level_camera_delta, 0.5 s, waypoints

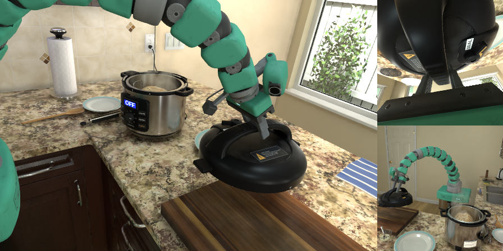R 198 293 577, 48 84 25, -48 1 88, 36. Camera 576, 4 46 89, 100 -9 0

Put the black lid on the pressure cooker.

R404436655501522501464
